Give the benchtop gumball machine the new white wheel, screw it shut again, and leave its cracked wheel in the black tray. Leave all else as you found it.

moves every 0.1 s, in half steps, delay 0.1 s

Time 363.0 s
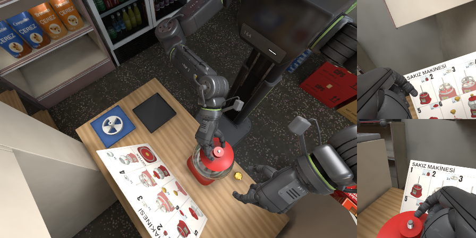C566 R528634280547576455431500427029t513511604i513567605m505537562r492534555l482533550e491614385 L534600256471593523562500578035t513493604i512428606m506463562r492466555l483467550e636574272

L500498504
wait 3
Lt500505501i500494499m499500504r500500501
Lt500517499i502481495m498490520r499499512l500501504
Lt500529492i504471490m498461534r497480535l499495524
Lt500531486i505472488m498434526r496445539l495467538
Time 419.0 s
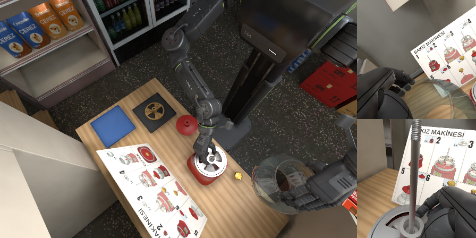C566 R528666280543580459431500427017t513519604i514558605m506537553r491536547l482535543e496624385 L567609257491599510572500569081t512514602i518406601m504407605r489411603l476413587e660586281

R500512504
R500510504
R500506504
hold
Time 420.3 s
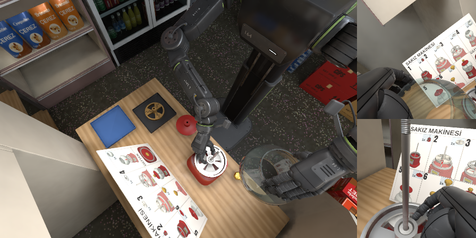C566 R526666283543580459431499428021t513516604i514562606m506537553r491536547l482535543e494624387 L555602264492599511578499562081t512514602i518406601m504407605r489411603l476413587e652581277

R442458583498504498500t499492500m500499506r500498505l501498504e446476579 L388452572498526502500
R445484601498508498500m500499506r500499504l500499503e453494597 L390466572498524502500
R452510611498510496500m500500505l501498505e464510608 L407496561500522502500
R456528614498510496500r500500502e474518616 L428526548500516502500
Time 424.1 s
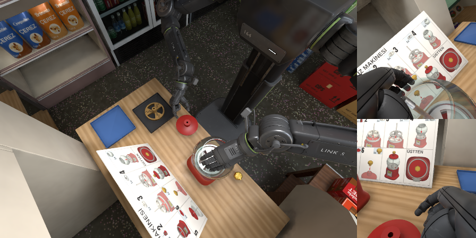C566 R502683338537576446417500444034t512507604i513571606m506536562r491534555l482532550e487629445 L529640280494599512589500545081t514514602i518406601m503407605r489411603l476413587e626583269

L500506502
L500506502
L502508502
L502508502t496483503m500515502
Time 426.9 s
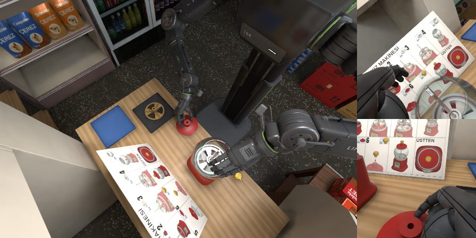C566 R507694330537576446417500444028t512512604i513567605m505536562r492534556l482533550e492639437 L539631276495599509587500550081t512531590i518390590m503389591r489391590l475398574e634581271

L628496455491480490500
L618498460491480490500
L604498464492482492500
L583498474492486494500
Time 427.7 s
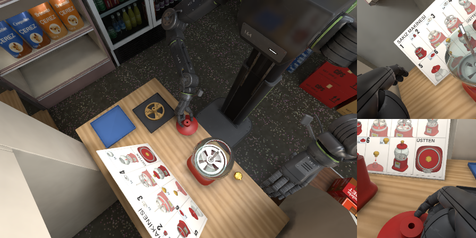C566 R507694330537576446417500444028t512512604i513567605m505536562r492534556l482533550e492639436 L570630265500600500577500564081t513531589i518390590m503389591r489389588l475397572e663590284

L502498502
hold
hold
hold
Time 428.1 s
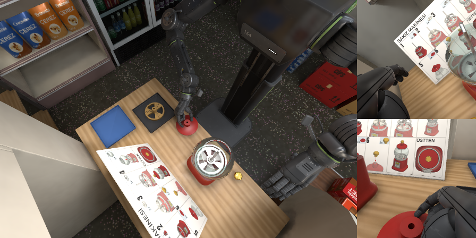C566 R507694330537576446417500444028t512512604i513567605m505536562r492534556l482533550e492639436 L570630265500600500576500564081t513531589i518390590m503389591r489389588l474396572e664591284

hold
R500500504
hold
hold
Ll500498498
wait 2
Lt500499500i500501501m500501500
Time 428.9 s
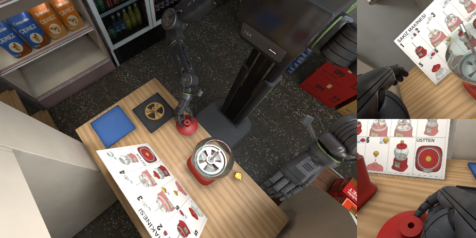C566 R507694330537576446417500444028t512512604i513567605m505536562r492534556l482533550e492639437 L570630265500600500576500564081t513531589i518390590m503389591r489389588l474395570e664591284

Lt500496504i498505505m500516506r500507504l500501501
Lt501489509i496512510m500550502r500539509l501514512
Lt500483512i496518512m501567482r501570491l505550516
Lt502484510i497516510m502556468r502567471l507568494
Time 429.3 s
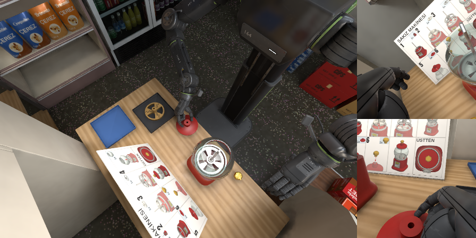C566 R507694330537576446417500444028t512512604i513567605m505536562r492534556l482533550e492639437 L570630265500600500576500564081t513522597i514400598m503435594r487427596l476411583e664591284

Lt501489506m502528471r505540462l507556468
Ll505528466
Lt499498501m500502494r500502491l502505482
Lt498499500m500501497r500500495l501500495
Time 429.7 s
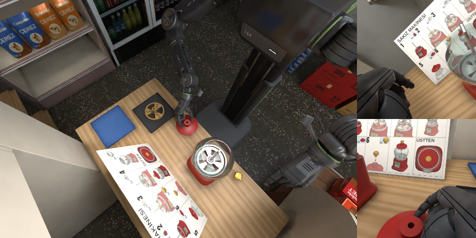C566 R507694330537576446417500444028t512512604i513567605m505536562r492534556l482533550e492639437 L570630265500600500576500564062t514511603i513410604m505463565r492466559l482467553e664591284

Rt500505500i500495500 Lt498489502i499506502r500500496l501500497
Lt499484502i499511502
Rt500505500i500495500 Lt500485501i500511501
Rt500504500i500495500 Li500511500
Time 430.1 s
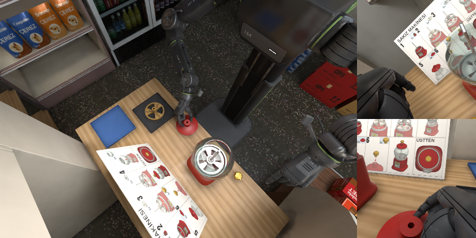C566 R507694330537576446417500444021t512516604i513563605m505536562r492534556l482533550e492639437 L570630265500600500576500564043t512498605i512421606m505464563r492467556l482467550e664591284

Rt500504500i500495500 Lt500498500i500503500
Ri500495500 Lt500499500i500505500
Rt500504500i500495500 Lt500495500i500504500m500500499
Ri500496499 Lt500499500i500501500
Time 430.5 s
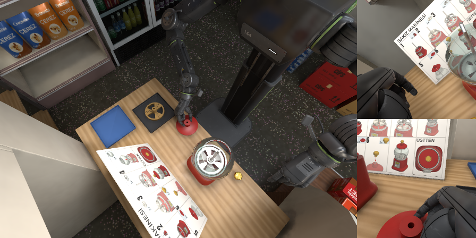C566 R507694330537576446417500444017t512518604i513559606m506536562r492534556l482533550e492639437 L570630265500600500576500564036t513494605i513427605m505464563r492467555l482467550e664591284

Rt501511498i501489497m500500498r500500498l501500498 Lt500499500i500502500
Rt502518495i503482494m500500497 Lt500502500i500500499
R500498502t502519495i503481494r500500497 Li500501500m500500501
R500494502t502520494i503481494m500500497l501500498
R500486502m500500497r500500498
R500476504r500500498l500500498
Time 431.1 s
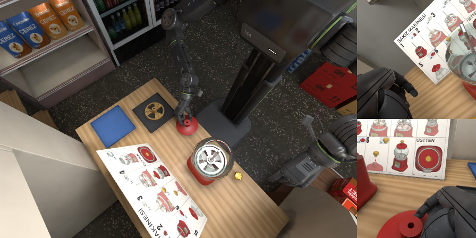C566 R507693330537576446417500444015t512520604i513558605m506537558r492534553l483533547e492638437 L570630265500600500576500564035t513494605i513428605m505464563r492467555l482467550e664591284

R500462504t502519495m500500497r500500498l500500498e484478501
R500448504
R500426500m500500497r500500498l500500498
R502402496500498500500
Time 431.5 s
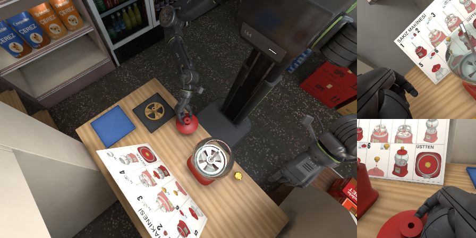C566 R507685330536576446417500444015t512520604i513558605m506537555r492534551l482533545e489634437 L570630265500600500576500564035t513494605i513428606m505464563r492467555l482467550e664590284

R505384490500496500500e463448488
R507374486500494500500m500501499r500501498l500501499e461440480
R511370479500492500500e463438474
R513368477500490500500e466438468
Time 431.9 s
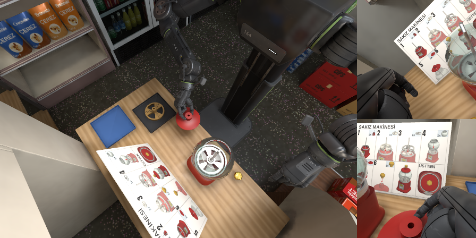C566 R508665327538576447419500442015t512520604i513558605m506537553r492534548l482534544e483625435 L570630265500600500576500564035t513494605i513428606m505464563r492467555l482467550e664591284

R515370471500490500500e470440460 L498510504
R518372465500490500500e471438449 L496530504
R520376455500490500500e477440437 L492558506
R525384445500490500500t503519494m500500499r500501499l500501499e484442423 L490586507
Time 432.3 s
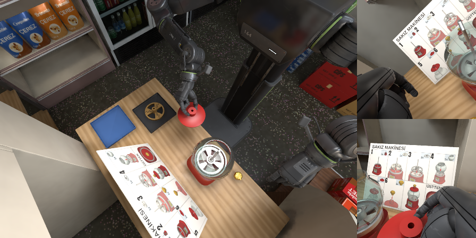C566 R511643321541576450422500437015t512520604i513558605m506537553r492534548l482534544e478615426 L570635265500600500576500564035t513494605i513428606m505464563r492467555l482467550e663591283

R528392432498490498500e491446414 L488606507
R534402422498490500500e501450402 L486618509
R539412412498490500500e510452393 L484622509
R543422404500490500500e518456391 L485624511
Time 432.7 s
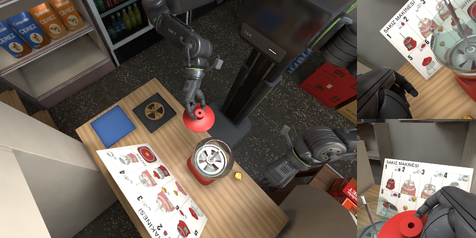C566 R516626308544576452426500433015t512520604i513558605m506537552r492535547l482535543e477606410 L567654265501600500576500564035t513494605i513428606m505464563r492467555l482467550e658591280

R545434398500492500500e530460386 L487624511
R546446393498492500500e540466388 L487622511
R545462398498492500500e545474400 L486614509
R539482410498494500500e544486418 L488602509
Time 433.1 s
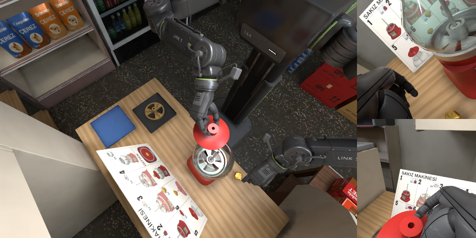C566 R524616289546576455430501429015t512520604i513558605m506537552r492535547l482535543e483599391 L564675266501600500576500564035t513494605i513428606m505464563r492467555l482467550e648595275

R529506434498496500500 L492584506
R516524465 L496564506
R505528488 L498540506
L500520506
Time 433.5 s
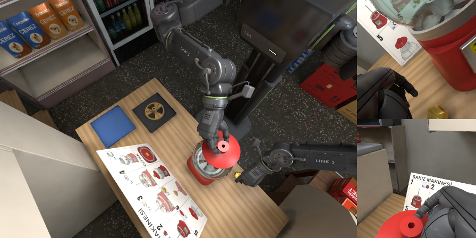C566 R528618280547576456431501427015t512520604i513558605m506537552r492535547l482535543e488599383 L563687267500600500577500564035t513494605i513428606m505464563r492467555l482467550e642598273

Rt504519495r499501500
hold
hold
hold
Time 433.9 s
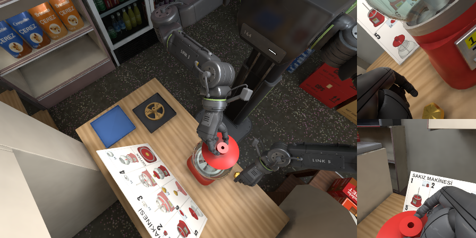C566 R528620280547576455431500427015t514520604i513558605m506537552r491536547l482535543e488601383 L563689267500600500576500564035t513494605i513428606m505464563r492467555l482467550e641600273

R500498506
R502498508 L500498502
R502502508
R502506506
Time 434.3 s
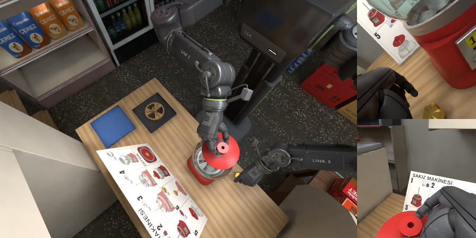C566 R528620280547576455431500427015t514520604i513558605m506537552r491536547l482535543e488601383 L563689267500600500576500564035t513494605i513428606m505464563r492467555l482467550e641600273

R500510504
R500510504
R500510504
R500510504
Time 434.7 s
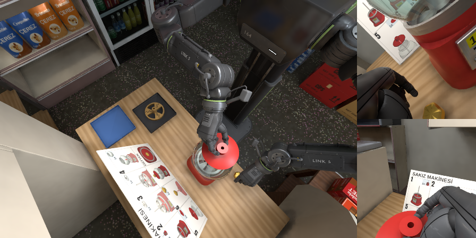C566 R528622280547576455431500427015t514520604i513558605m506537552r491536547l482535543e488603384 L563689267500600500576500564035t513494605i513428606m505464563r492467555l482467550e641600273

R500510504
R500510504t501519494
R500510504
R500510504
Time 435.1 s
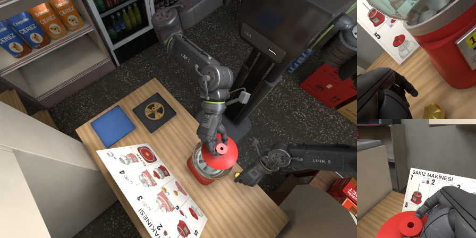C566 R528625280547576455431500427015t513520604i513558605m506537552r491536547l482535543e489604384 L563689267500600500576500564035t513494605i513428606m505464563r492467555l482467550e641600273

R500512504
R500512504
R500512504
R500510504
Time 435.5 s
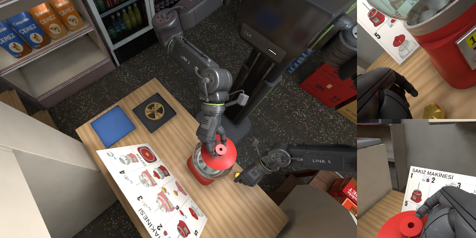C566 R528627280547576455431500427015t513520604i513558605m506537552r491536547l482535543e489605384 L563689267500600500576500564035t513494605i513428606m505464563r492467555l482467550e641600273

R500510504
R500510504
R500510504
R500510504
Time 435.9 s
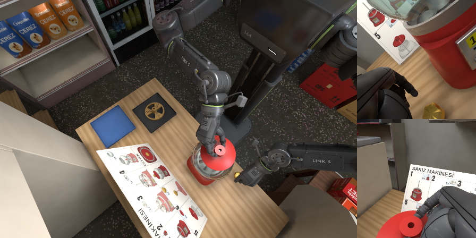C566 R528629280547576455431500427015t513520604i513558605m506537552r491536547l482535543e489607384 L563689267500600500576500564035t513494605i513428606m505464563r492467555l482467550e641600273

R500510504
R500510504e500500500
R500510504
R500510504
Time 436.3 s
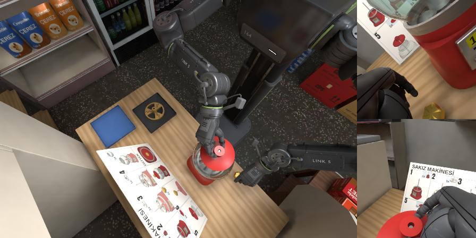C566 R528631280547576455431500427015t513520604i513558605m506537552r491536547l482535543e489608385 L563689267500600500576500564035t513494605i513428606m505464563r492467555l482467550e641600273

R502510504
R502512504
R502510504
R500510504
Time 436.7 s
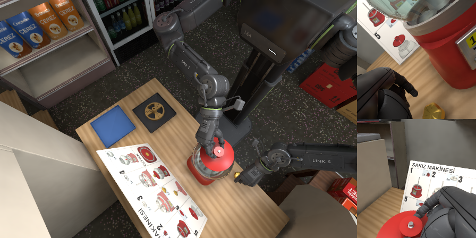C566 R528634280547576455431500427015t513520604i513558605m506537552r491536547l482535543e489609385 L563689267500600500576500564035t513494605i513428606m505464563r492467555l482467550e641600273

hold
hold
hold
R500498504
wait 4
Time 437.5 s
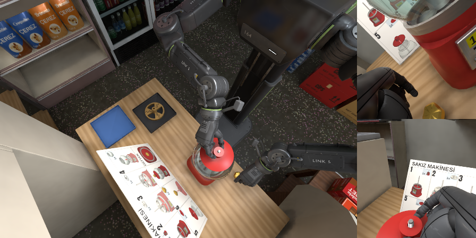C566 R528634280547576455431500427015t513520604i514558605m506537552r491536547l482535543e489609385 L563689267500600500576500564035t513494605i513428606m505464563r492467555l482467550e641600273

hold
Rt501512497i501488497 L500502502500510500500t500497500i500503500
R500498504500502498500t500502500i500498500 L500506502500520500500t500498500m500500499
Rt500499500i500501500 L500514504500530500500t501491500i501509500m500500498r500499498l500500498
R498496504500500500500t500499500i500501500 L500520504500534500500t500498500i500501500m500500499r500499500l500500499
R489484515t500498500i500502500 L500530504500528500500t500493499i500507499
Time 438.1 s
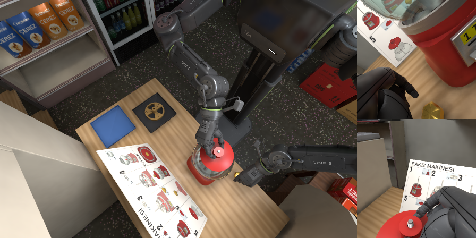C566 R528634280547576455431500428018t513518604i513560605m506537552r491536547l482535543e489609385 L563691267500600500584500555028t513489605i513434606m505464562r492466554l482467549e641600273

R477468527t500498500i500502500 L500536504500518500500t499502500i499497500m500500501r500500501l500500501
R460450546t500493500i500508500m500499503r500499502l500499502 L500528504i500497500
R449442565t500488500i500512500m500499505r500498503l500499503
R448452587500498500500r500498506l501498503e454472581 Lt500502500
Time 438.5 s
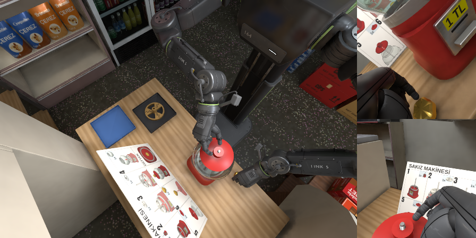C566 R524629285547576455431500428024t513514604i513565606m506537554r491536548l481534544e484606391 L563696267501600500589500545029t513489605i513432606m505464562r492466555l482467550e639602273

R454470607m500500505l501499504e455480598 Le502504500
R460490618i499503500m500500505l500500503
R466504624502498500500r500500502
R471512626502496500500m500500503r500500502l500500501
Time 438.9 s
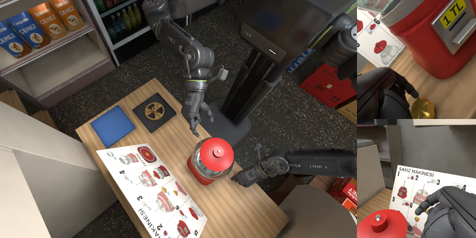C566 R516624303547576455431499427037t513505604i513573606m506536560r491534553l482533548e477604410 L563697267500600500589500546030t512490605i513431605m505464562r492466555l482467550e640602273

R472514622l501499502
R476512611502496502500e492492615
R481510597t499500500e497488604 L500498502
R484510577
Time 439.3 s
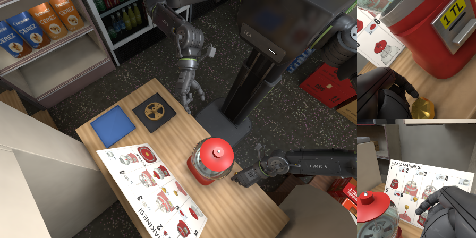C566 R511626322547576456432499426037t513505604i512574606m506536562r491534555l482532550e475604430 L563696267500600500589500546030t512490605i513431605m505464562r492466555l482467550e640602273

R489508557
R494504534
hold
hold
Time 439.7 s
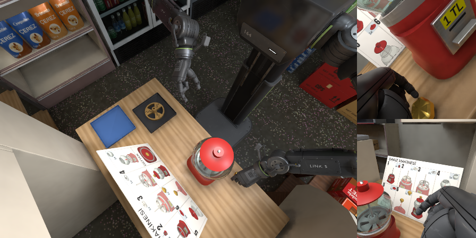C566 R509627331547577457433500426038t512505604i512574606m506536562r491534555l482532550e476603438 L563696267500600500589500546030t512490605i513431605m505464562r492466555l482467550e639602273

hold
Lt500497500i500503500
Lt500495500i500505500
hold
Lt500495500i500505500
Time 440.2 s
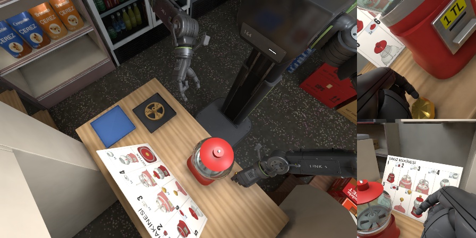C566 R509627332547577457433500426038t512505604i512574606m506536562r491534555l482532550e476603438 L563696267500600500589500546026t513488605i513434606m505464562r492466555l482467550e639602273

Lt500496500i500505500
Lt500496500i500505500
Lt500495500i500505500
Lt500497499i500504499
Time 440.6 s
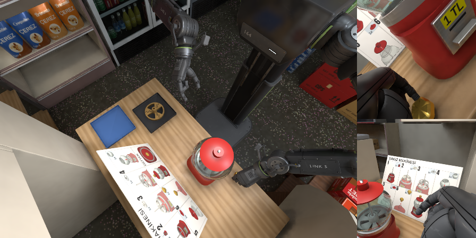C566 R509627332547577457433500426038t512505604i512574606m506536562r491534555l482532550e476603438 L563696267501600500589500546020t513483605i513439606m505464562r492466555l482467550e639602273

Lt501490498i501510498m500500498r500500499l500500499
Lt501484496i502517496m500500497r500500497l500500498
Lt501481495i502518495l501500498
L500494502t501481495i502519495m500500497l501500498
L500490502t501487497i501513497m500500497r500500498l501499498
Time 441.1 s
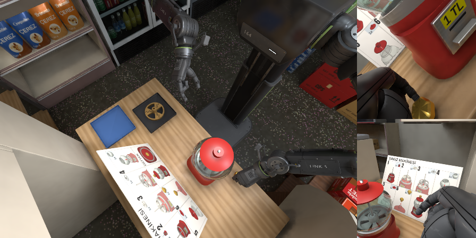C566 R509627331547577457433500426038t512505604i512574606m506536562r491534555l482532550e476603438 L563696267501600500589500546017t512482604i512440605m505464559r492466553l483467548e639602273

L500480502t501492498i501509498r500500498l500500498
L502472502t501492499m500500497r500500498l500500498
L502456502r500500498l500500498
L500442504500498500500t500491499m500500498r500500498
